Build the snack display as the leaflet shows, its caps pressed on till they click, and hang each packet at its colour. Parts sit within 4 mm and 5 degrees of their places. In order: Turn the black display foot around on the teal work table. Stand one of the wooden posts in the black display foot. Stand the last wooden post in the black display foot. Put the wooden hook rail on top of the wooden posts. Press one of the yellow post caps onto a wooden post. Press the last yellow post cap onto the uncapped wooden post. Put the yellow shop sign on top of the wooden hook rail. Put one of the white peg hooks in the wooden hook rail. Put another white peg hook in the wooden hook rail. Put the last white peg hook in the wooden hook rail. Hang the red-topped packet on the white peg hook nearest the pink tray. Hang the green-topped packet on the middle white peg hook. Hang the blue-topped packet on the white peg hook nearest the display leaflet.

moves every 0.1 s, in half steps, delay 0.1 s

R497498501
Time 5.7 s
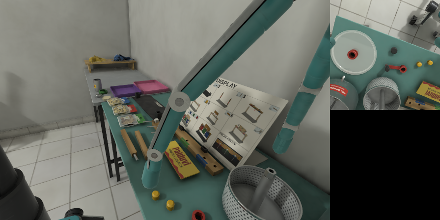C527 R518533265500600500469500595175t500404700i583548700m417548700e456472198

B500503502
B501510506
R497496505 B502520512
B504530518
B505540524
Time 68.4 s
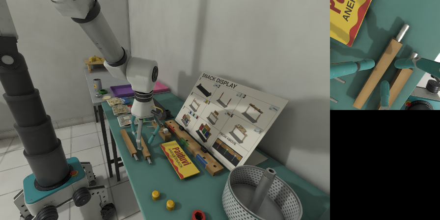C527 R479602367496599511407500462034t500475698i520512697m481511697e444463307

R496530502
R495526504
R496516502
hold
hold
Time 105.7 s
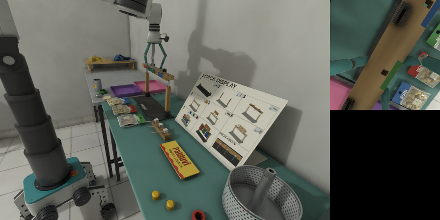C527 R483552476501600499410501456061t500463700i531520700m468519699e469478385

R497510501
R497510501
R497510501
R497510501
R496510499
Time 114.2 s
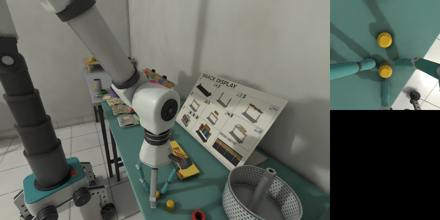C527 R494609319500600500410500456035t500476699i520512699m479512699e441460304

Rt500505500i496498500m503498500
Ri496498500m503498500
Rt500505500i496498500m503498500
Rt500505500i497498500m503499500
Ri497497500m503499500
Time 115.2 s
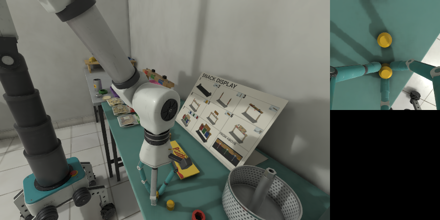C527 R494609319500600500410500456018t500487699i513508699m485508699e441460304

R496494502
R497476505
R495456511i484489493
R493438536
R485430565
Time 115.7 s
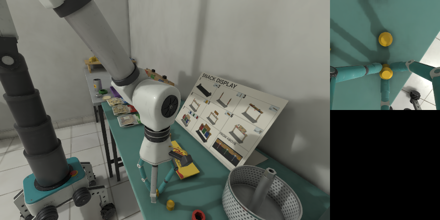C527 R494606319500600500410500456016t500488698i512508699m486508699e440459303

R483428593
R482428609
R483430619
R481434620
R480436622
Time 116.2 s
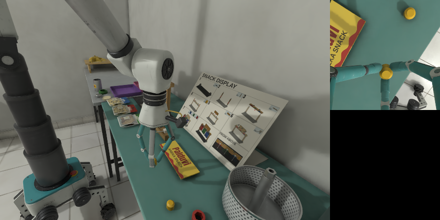C527 R491592338500600500410500456016t500488698i512508699m486509699e437453300

R482438623
R482438623
R481440625t500510497m516491493
R481440625
R479442624
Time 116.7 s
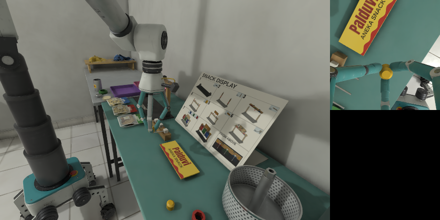C527 R488580362500600500410500456016t500488698i512508699m486509699e440456303

R481442625
R481442625
R481442625
R481444625e549528562
R479444624
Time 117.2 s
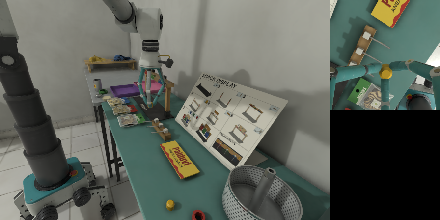C527 R484567391500600500410500456016t500487699i513507699m486508698e449463312

R480446626
R480448626
R481450627
R480452629
R480454629i483491492
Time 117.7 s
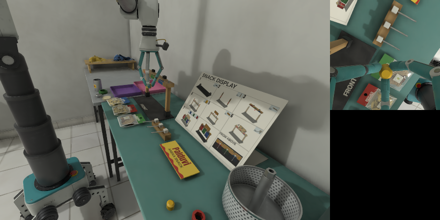C527 R481557416500600500410500456016t500487699i513507699m486508698e460469330

R479458631e539512611
R477460630
R478464632
R478468632
R478472632
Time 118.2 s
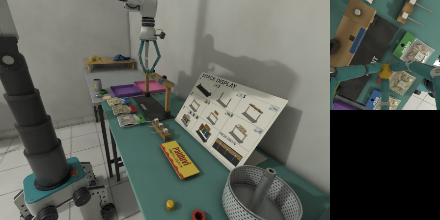C527 R477547447500600500410500456016t500487699i512508698m486508699e468473356

R480476634
R480482634
R479488635
R479496635i484491494m515490494e484498627
R477504634
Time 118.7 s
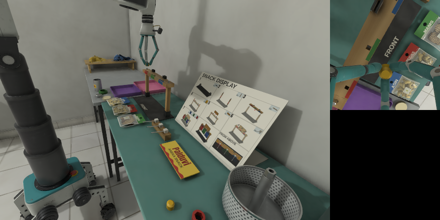C527 R473543476499600499410499456016t500487699i512508698m486508699e470474384

R478512632
R479518628
R481524613t500513496i482489493m518490493
R484526595t500515494i479488491m521488491
R488524571t500517494i477486490m523487490
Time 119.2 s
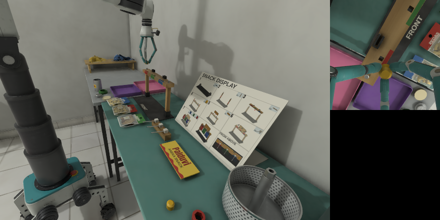C527 R469546504499600499410499456016t500487699i512508699m486508699e462475412

R490520554t500514495i481488492m519489492
R494512530t500511497i484490494m516491494
hold
R496498502
hold
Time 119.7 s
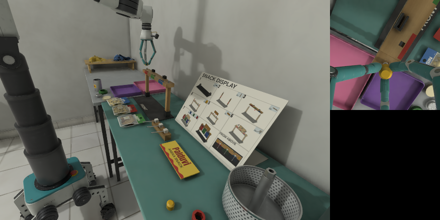C527 R468550515500600499410500456016t500487699i512508699m486508699e456476423

hold
hold
R497500501
R498506499
R497510498
R497512498
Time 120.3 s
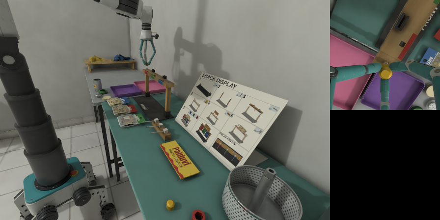C527 R468551515500600500410500456016t500487699i512507699m486508699e456476423

R498510499
R498510499
R498512499
R497512501
R496512499
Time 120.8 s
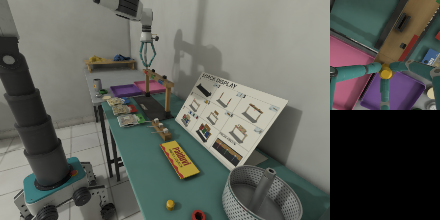C527 R468554514500600500410500456016t500487699i512507699m486508699e456478423

R496512499
R496514499
R497512501
R497512501
R496510499
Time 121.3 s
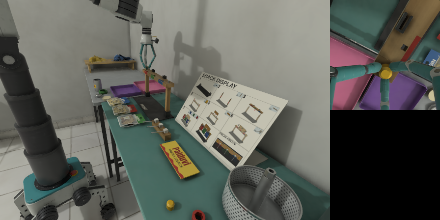C527 R468557514500600500410500456016t500487699i512507699m486508699e455479423

Rt500514495i482489492m518490492
R497504498t500516494i480487491m520488491
R498500499t500517494i478486490m523487491
R498496499t500517494m522487491
R497494501
Rm523487490
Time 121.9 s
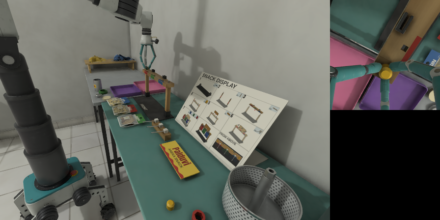C527 R468557514500600500410500456015t500488699i512507699m486508698e455480423

hold
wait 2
Rt500513496i483489493m517490493
R497490498t500504499i494496498m506497498
R497474498t500499500i501500500m499500500
R497456493t500499500i501501500m499501500e510476492
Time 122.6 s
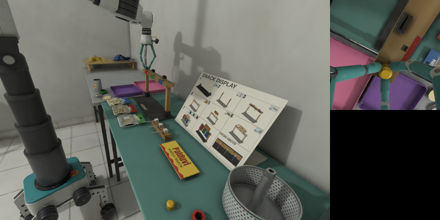C527 R468557514500600500410500456016t500487699i512507699m486508698e455479423

R501450474500502500500t500498500i501501500m499501500
R505454446t500498500i501501500m498501500
R513466412500504500500t500493500i505503500m495503500
R519480387500506500500t500490500i508504500m493504500
R520490371500506500500
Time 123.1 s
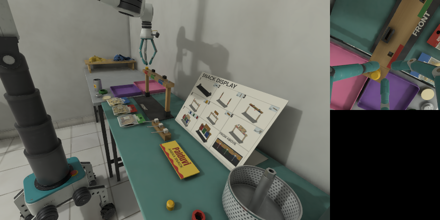C527 R470548504501600500409501458027t500481699i517510699m481511699e461476414

R521498365499506502500t500495500
R521502365499506502500i502501500m500500501e530498370
R520506366499508502500
R520508366
R519510365497506501500
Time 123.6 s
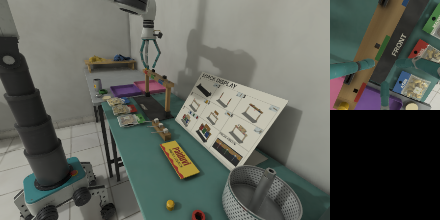C527 R475549476500600501407501463039t500474699i522513699m478513700e469476386

R519512365497506501500
R520514366499508502500
R520516366499508502500
R520520366
R520524366498506499500
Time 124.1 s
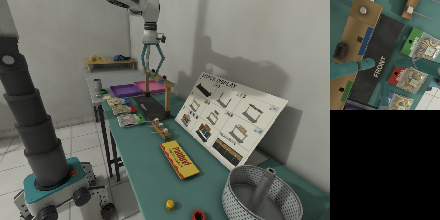C527 R480552449500600501406500467039t500474699i523513699m478513700e468475358

R519526368500506500500
R519528368500508500500
R521528369
R521530369498506499500
R521532369498506499500
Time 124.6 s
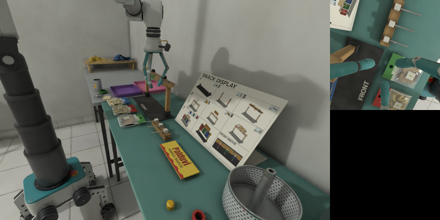C527 R486558418500600501404500472039t500474699i523513699m478513700e461471332

R520534371500508500500
R520536371500508500500
R520536371
R520536371500506500500
R520538371500506500500
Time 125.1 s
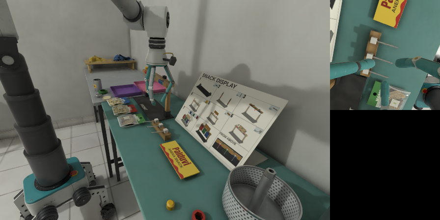C527 R491567389500600500403500476039t500474699i523513699m478513700e450464314

R520538371500508500500
R520540371498506499500
R520540371498506499500
R519542373498506499500
R520542371500508500500e477486477
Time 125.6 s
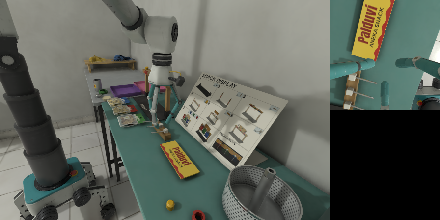C527 R495576362500600500402500481039t500474699i523513699m478513700e441456304

R521542372e481492482
R520542374500506500500
R520542374498506499500
R518544374498508499500
R517542381
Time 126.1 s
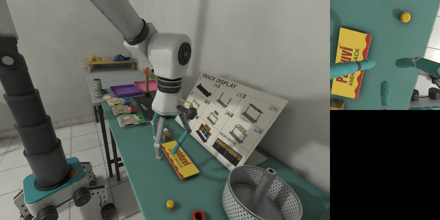C527 R500585337499600500401499485039t500474699i523513699m478513700e437454301

R516538390499506497500
R514530411
R511524430
R504512459498502499500
R499504480
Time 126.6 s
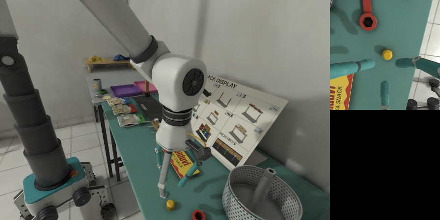C527 R504593314500600500401500489039t500474699i523513699m478513700e438455301

hold
hold
R497496501500500500500
hold
hold
hold
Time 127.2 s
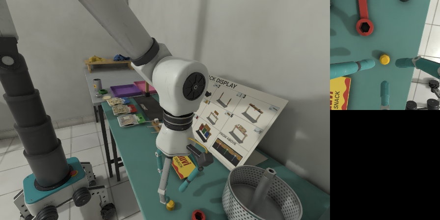C527 R504594312500600500401500490039t500474699i523513699m478513700e438455301

R498518503
R499540502
R499560502
R499564502
R496558502
